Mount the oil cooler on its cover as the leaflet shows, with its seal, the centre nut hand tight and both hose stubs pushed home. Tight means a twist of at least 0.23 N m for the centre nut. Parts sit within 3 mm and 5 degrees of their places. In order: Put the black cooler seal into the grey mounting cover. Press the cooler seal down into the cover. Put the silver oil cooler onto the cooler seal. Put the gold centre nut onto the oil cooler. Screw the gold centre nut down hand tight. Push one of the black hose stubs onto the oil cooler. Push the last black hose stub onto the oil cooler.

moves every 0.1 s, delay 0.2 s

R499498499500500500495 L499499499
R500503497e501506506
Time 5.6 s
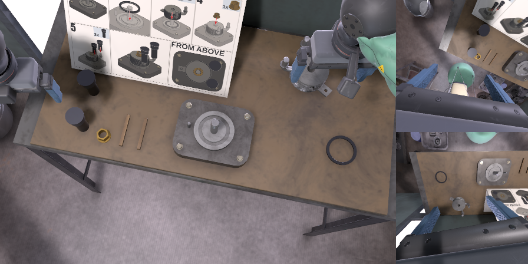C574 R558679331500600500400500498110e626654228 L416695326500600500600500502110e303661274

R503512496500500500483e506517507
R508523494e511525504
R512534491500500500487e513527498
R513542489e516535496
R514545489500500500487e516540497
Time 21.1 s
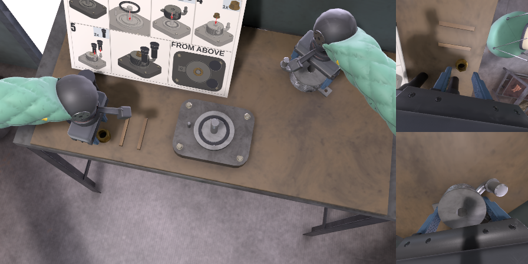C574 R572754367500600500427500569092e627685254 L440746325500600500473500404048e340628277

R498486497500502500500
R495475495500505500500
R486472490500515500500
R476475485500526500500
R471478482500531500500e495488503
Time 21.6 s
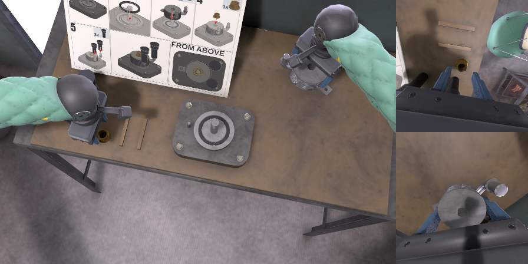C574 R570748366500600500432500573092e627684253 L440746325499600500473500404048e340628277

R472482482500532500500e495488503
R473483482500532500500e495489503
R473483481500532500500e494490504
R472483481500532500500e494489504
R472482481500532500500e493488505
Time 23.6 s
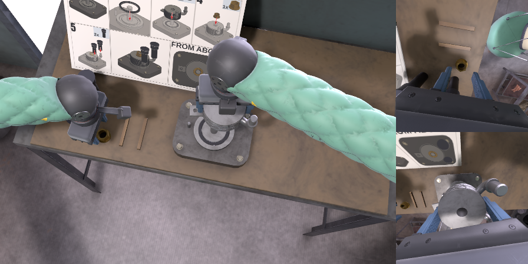C574 R512718328500600500600500494092e613651252 L440746325500600500473500404048e340628277

R497515497500504500500e501517513
R499507498
hold
hold
hold
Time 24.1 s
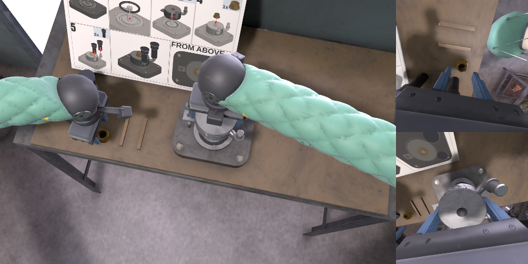C574 R510727326500600500598500480092e613655256 L440746325499600500473500404048e340628277

hold
hold
hold
hold
hold
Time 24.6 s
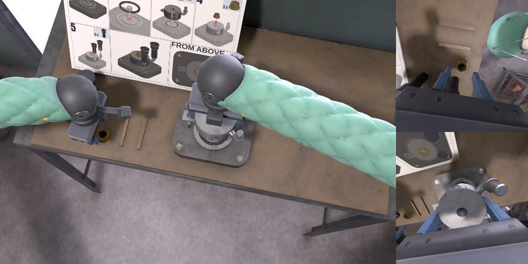C574 R509727326500600500598500481092e613655256 L440746325500600500473500404048e340628277

R499497499
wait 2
R499501499
R499505499499500500500
R500507499
R500505499
R499501499
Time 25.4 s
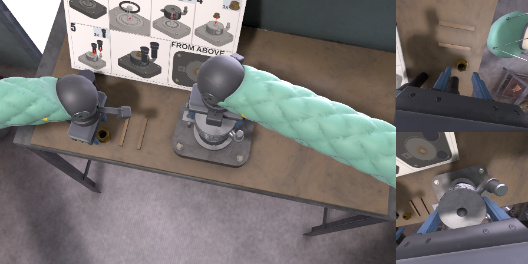C574 R509728326500600499598500481092e613656256 L440746325500600500473500404048e340628277

hold
hold
hold
R499506499
R499515499
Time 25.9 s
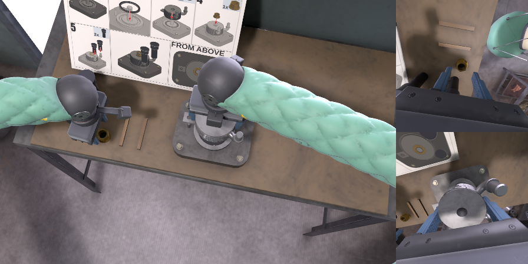C574 R510731327500600499598500481092e613657257 L440746325500600500473500404048e340628277

R499518499
R499516499e496505509
R499511498
R499506498
R499505499
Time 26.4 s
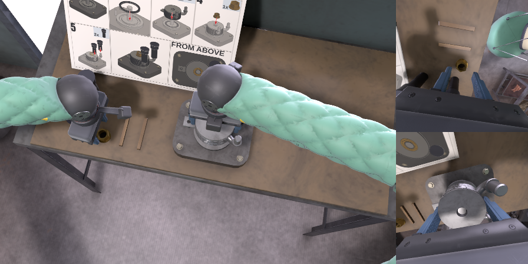C574 R509739327500600499598500481092e613660259 L440746325499600500473500404048e340628277

R500505499
R500505499
R499503499
R499501499
hold
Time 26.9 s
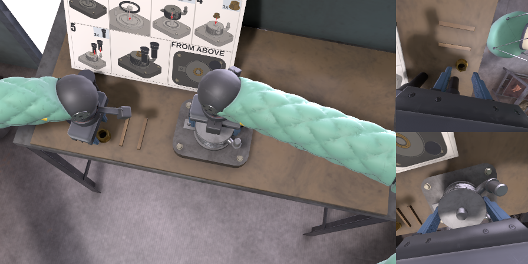C574 R510744326500600499598500481092e614661260 L440746325500600500473500404048e340628277

hold
hold
hold
R499499499500500499514
hold
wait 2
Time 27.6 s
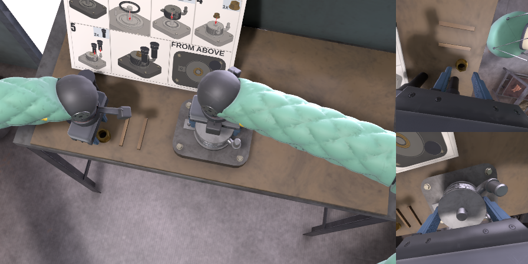C574 R510744326500600500598500481097e613661260 L440746325500600500473500404048e340628277

hold
hold
L499506499
L500514500
L500519500
L499520500
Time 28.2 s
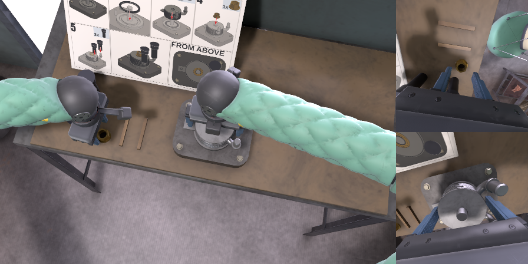C574 R510744326500600500598499481106e613661260 L440748325500600500473500404048e341628277

L499516499
L499511499
L499505499
L499500499
hold
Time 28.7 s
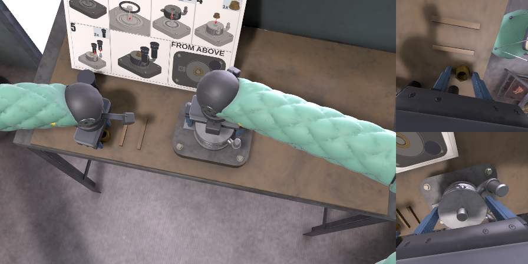C574 R510744326500600500598499481106e613661260 L440757325499600500473500404048e343632282

L499498499500500499469
hold
L499499499
hold
hold
hold
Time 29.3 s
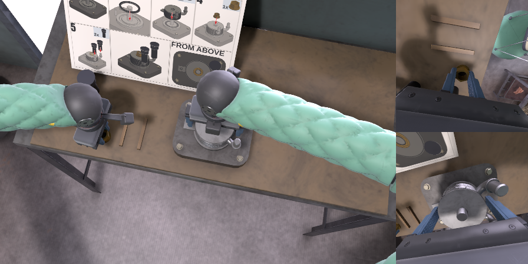C574 R510744326501600500598499481106e613661260 L440757325500600500473500404027e343632282

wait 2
R499487499 L501488499
R501474499 L505477499
R508463497e504492489 L520473499500499500500
R518460495e509495482 L535477499500497500500
R532466494e518504475 L545479500500497500500
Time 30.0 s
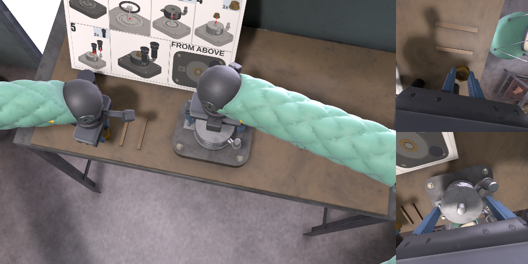C574 R510737326500600500598499481106e614660259 L442751325500600500473500404027e342631280

R542477493500500500500e523514472 L546480500500497500500
R547482493e526519469 L547480501500497500500
R548484492e524521470 L546480500501496500500
R546484491e521521472 L544481499501496499500
R547484491e520523472 L545480499500497499500
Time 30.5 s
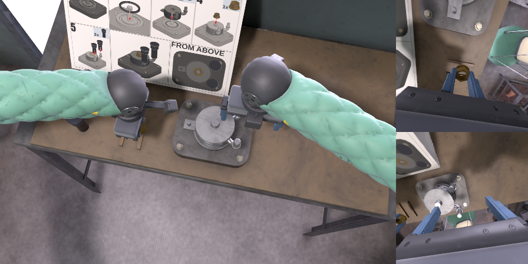C574 R531723324500600500598500481106e625664243 L466741326499600499479499402027e361626283

R547484492e518523473 L545480500500497500500
R548484492e516523474 L546480501500497500500
R547485492e514524477 L545481500500497499500
R546485492e512522478 L544482500500497499500
R544485492 L540488499500497500500
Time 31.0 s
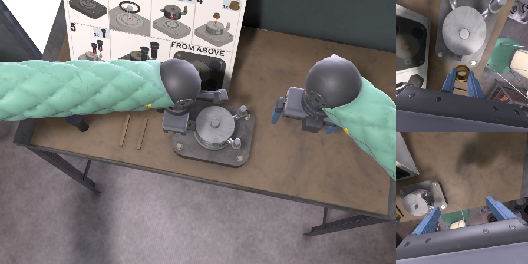C574 R557715320500600500598500481106e636677225 L492731326499600500485500401027e382623285

R540485492 L533496499501497500500
R531489494 L520504499
R523490496 L508509499
R512494497 L500506500
R506495498e501508502
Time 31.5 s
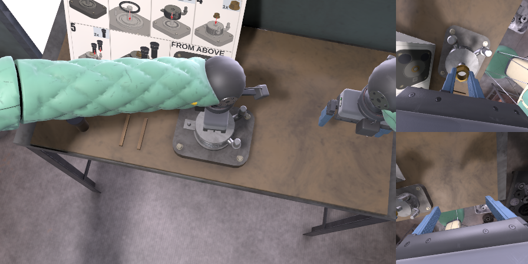C574 R579709316500600500598500481106e642688214 L509729326499600500490500401027e398624286

R502497498
hold
hold
hold
hold
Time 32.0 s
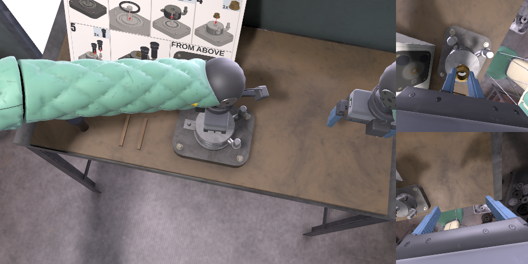C574 R582708316500600500598500481106e643692213 L509730327500600500490500401027e399624286

hold
hold
L498499499
hold
R499498499
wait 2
L499502499
L499507498
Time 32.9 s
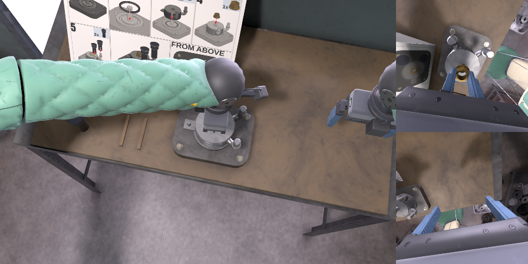C574 R582708316500600500598500481106e643692213 L509730327500600500490500401027e399625286

L499509498
L499508499
L499504499
hold
L499500499500500500500
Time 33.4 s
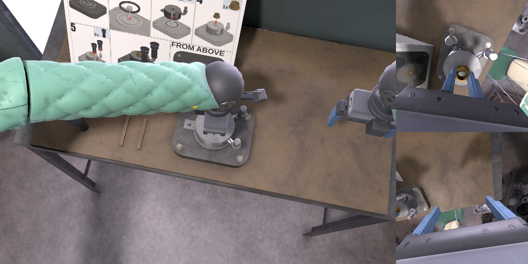C574 R582708316500600500598500481106e643692213 L509734326500600500490500401027e400626287

hold
L499500499500504500500
L499500499500524500500
L499500499500546500500
L499500499500557500500
L499500499500559500500
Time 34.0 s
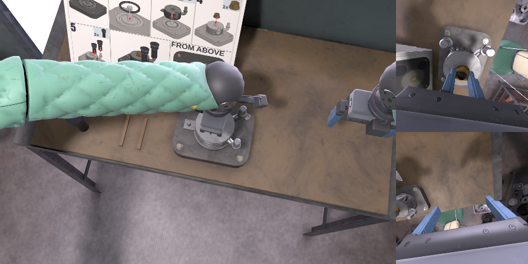C574 R582708316500600500598500481106e643692213 L509734327500600500467500406027e398628289

L499500499500560500500
L499500499500559500500e493535522
L499499499500558500500
L499499499500559500500
L499499499500559500500e498533518
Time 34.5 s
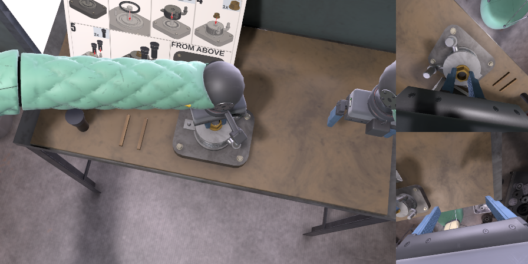C574 R582708316500600500598500481106e643692213 L509734327500600500401500485027e390643301

L499499499500559500500
L499499499500558500500
L499499499500558500500e501529513
L499499499500558500500
L499499499500557500500
